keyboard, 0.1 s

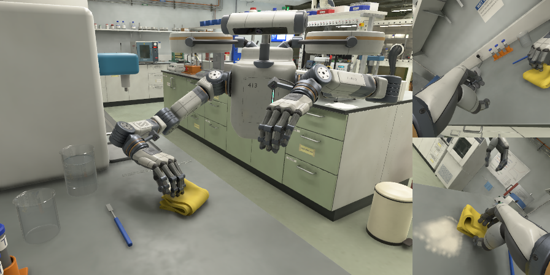R -88 375 660, 33 89 -32, 76 -45 -47, 36, tips 15 21 124, 21 72 125, 4 72 125, -12 73 122, -28 75 109. L 149 218 596, -27 91 -30, 62 40 67, 36, tips 15 -21 124, 21 -72 125, 4 -73 125, -12 -73 122, -28 -75 110. Camera 402, 0 32 95, 100 -1 0

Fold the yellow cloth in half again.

R> d2 s1 i2 j3
